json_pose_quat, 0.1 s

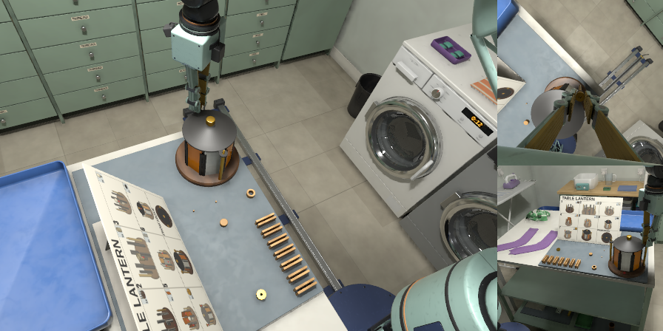R 424 -841 1008, 0 0 -100, -80 -60 0, 22. Camera 712 -229 1686, -38 -43 -82, -86 48 15
{"arm": {"position": [0.424, -0.841, 1.008], "rotation": [0.001, 0.895, -0.445, -0.002], "gripper": 0.022}}

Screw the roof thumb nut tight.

{"arm": {"position": [0.425, -0.840, 1.008], "rotation": [0.001, 0.941, -0.339, -0.002], "gripper": 0.037}}
